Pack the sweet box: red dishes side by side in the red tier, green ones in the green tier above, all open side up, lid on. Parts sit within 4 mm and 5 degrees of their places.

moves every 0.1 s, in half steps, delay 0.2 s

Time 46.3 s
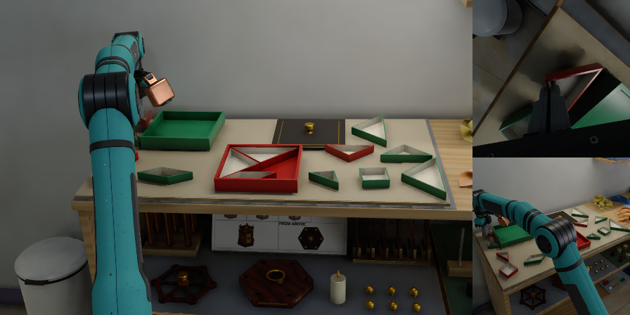C526 R414675692501600500575500566002

R592468429
R604486420500504500500
R606492418
R611494417
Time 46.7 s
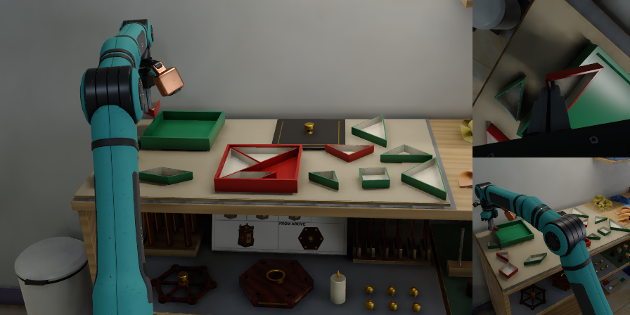C526 R426667684500600501576500565002

R612496418499502499500
R613498419
R613500419
R611496419500502500500
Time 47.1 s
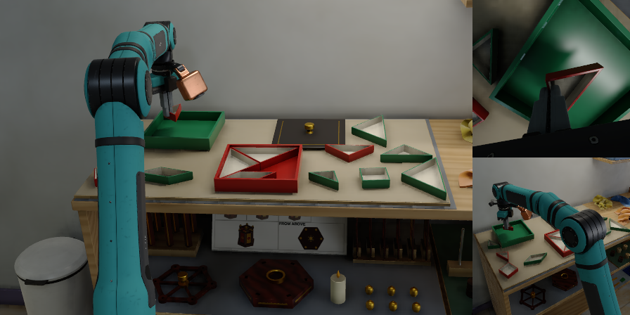C526 R444667670500600500577500564002

R608494416500504500500
R609492415
R611494417
R612494418500502497500
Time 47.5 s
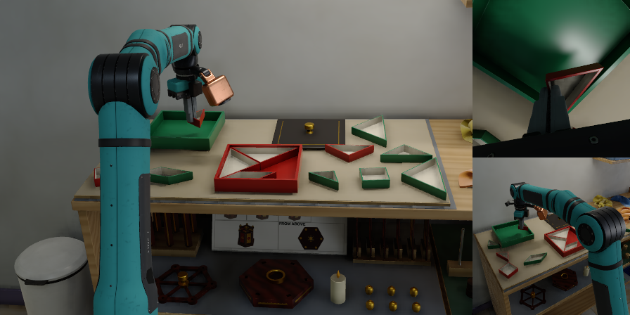C526 R462667658499600500578500563002

R612496418499502499500
R611496417
R612500415500504500500
R612500415
